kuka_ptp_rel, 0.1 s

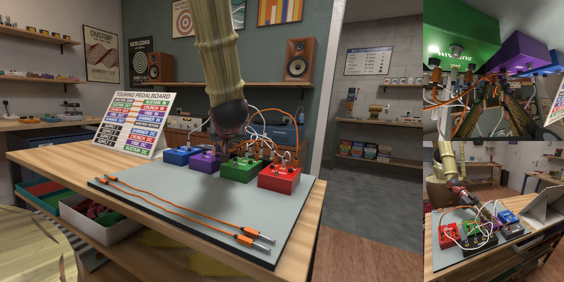R joints -3 10 63 79 138 40 -159, 736 159 95, 75 47 -47, -53 85 0, 19. Torso joints 254. Camera 120 -207 253, 81 55 -20, 57 -82 4

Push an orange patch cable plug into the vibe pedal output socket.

PTP_REL {A1 0.75, A2 -2.53, A3 0.38, A4 2.37, A5 -0.77, A6 0.40, A7 0.14}
